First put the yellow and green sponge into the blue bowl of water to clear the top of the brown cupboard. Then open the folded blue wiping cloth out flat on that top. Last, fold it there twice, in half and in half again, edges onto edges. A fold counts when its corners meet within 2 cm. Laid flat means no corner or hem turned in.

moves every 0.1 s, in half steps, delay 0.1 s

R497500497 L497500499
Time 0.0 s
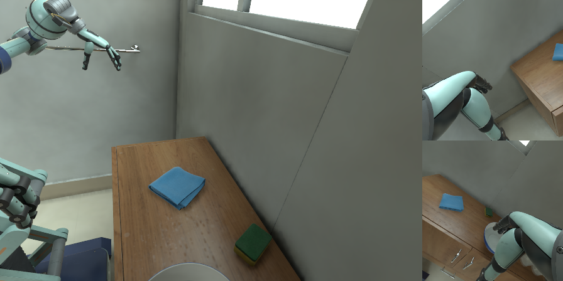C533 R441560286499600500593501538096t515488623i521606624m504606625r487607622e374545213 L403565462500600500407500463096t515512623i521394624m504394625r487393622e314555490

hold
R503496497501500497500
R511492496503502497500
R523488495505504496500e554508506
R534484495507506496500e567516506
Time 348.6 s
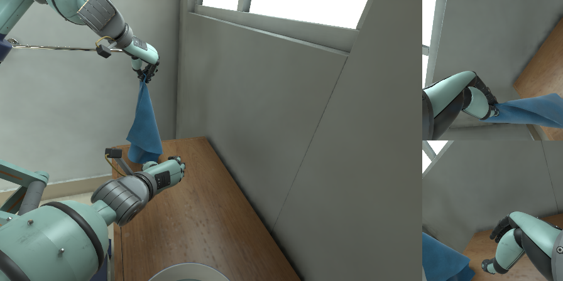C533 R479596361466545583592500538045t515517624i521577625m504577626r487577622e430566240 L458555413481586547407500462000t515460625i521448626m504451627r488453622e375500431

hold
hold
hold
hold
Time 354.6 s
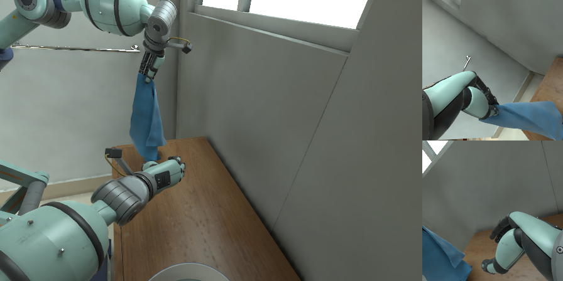C533 R479596361466545583592500538045t515517624i521577625m504577626r487577622e430566240 L459557418465594497509500400000t514459625i521449626m503451627r488453622e393513406

R483500512498508501500
R481500512498510501500
R481502512498510501500
R479504513498512501500e516510518 Le525534498
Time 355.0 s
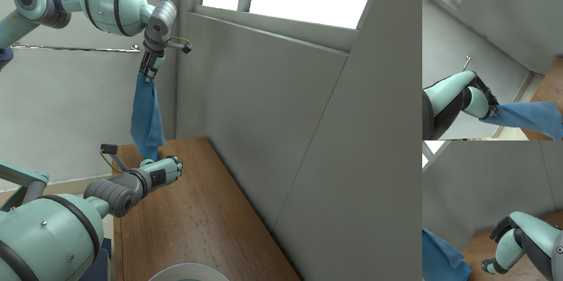C533 R477597363470546584594501533045t515517624i521577625m504577626r487577622e431563240 L459557418465594497509500400000t514459625i521449626m503451627r488453622e393513406

R478502516497516499500e516520518 Le527534498
R478500517497518499500e517526522
R476500518500520500500 Le522532497
R468502525498526501500 L492500501
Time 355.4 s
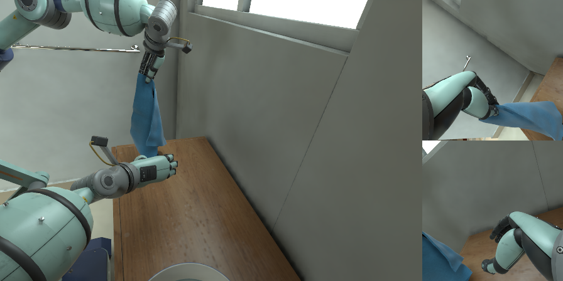C533 R473597367480548586598501522045t515517624i521577625m504577626r487577622e431567241 L459557418465594497509500400000t514459625i521449626m503451627r488453622e393513407

R460500534497532499500
R455506537496536499500
R456504539497536499500
R456504539496536499500
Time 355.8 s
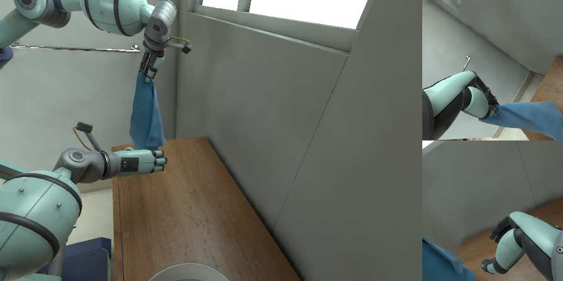C533 R466598373501550587600501499045t515517624i521577625m504577626r487577622e436574247 L459557418465594497509500400000t514459625i521449626m503451627r488453622e393512407

R455504537496536501500
R455502537496536501500
R459504536496532499500
R466504530496526499500
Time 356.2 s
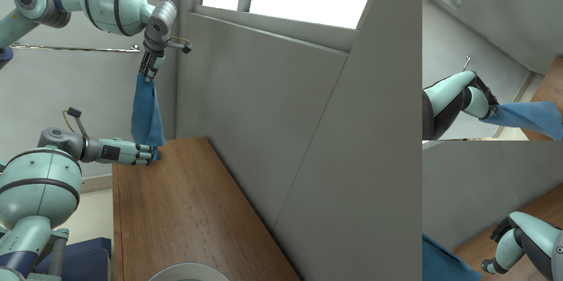C533 R459598381523551583596501473045t515517624i521577625m504577626r487577622e445581267 L459557418465594497509500400000t514459625i521449626m503451627r488453622e393512407

R476504518496518499500
R486502509
hold
R497500499500500500500
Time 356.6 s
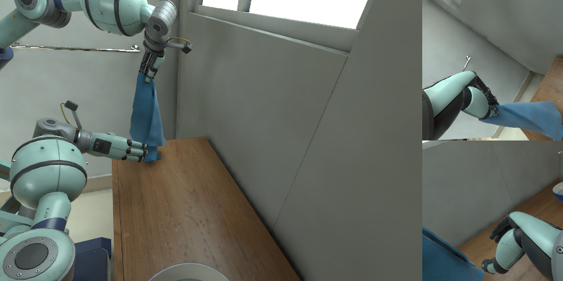C533 R455599384531553579593500463045t515517624i521577625m504577626r487577622e449585283 L459557418465594497509500400000t514459625i521449626m503451627r488453622e393512407

hold
hold
hold
hold
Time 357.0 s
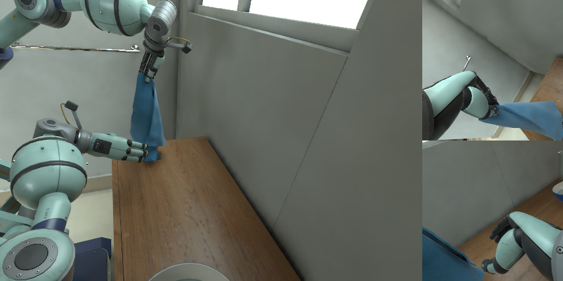C533 R455599384531553579593500463045t515517624i521577625m504577626r487577622e449585283 L459557418465594497509500400000t514459625i521449626m503451627r488453622e393512407

hold
hold
hold
hold
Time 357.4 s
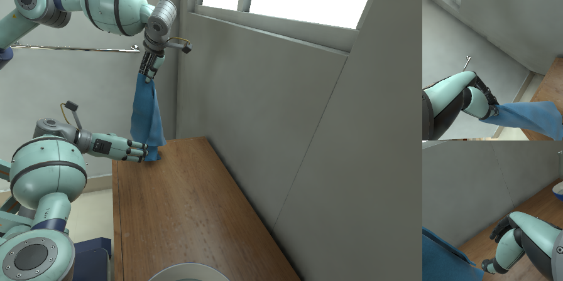C533 R455599384531553579593500463045t515517624i521577625m504577626r487577622e449585283 L459557418465594497509500400000t514459625i521449626m503451627r488453622e393512407

hold
hold
hold
hold
